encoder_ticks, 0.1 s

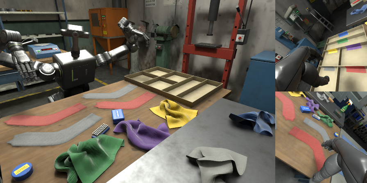R joints 68 129 -8 124 125 -74 23, 341 -366 995, 0 0 -100, 100 0 0, 96, tips 15 -12 123, 21 106 124, 4 106 125, -13 107 122, -28 104 102. L joints 153 67 -76 112 74 -113 58, 470 380 1073, 24 12 -96, -85 -45 -27, 54, tips 15 -14 125, 21 -82 125, 4 -84 125, -12 -85 121, -28 -86 109. Torso joints 81. Base. Camera 1329 -550 1272, -64 65 -42, 72 70 -2
2819,3513,1961,3461,3474,1209,2306,96,15,-12,123,21,106,124,4,106,125,-13,107,122,-28,104,102,3784,2812,1187,3322,2889,763,2709,54,15,-14,125,21,-82,125,4,-84,125,-12,-85,121,-28,-86,109,81,0,0,2048

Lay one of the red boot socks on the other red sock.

2819,3514,1961,3461,3474,1209,2306,96,15,-12,123,21,106,124,4,106,125,-13,107,122,-28,104,102,3783,2811,1186,3323,2887,763,2709,59,15,-10,125,21,-84,125,4,-84,125,-12,-85,121,-28,-86,109,81,0,0,2048
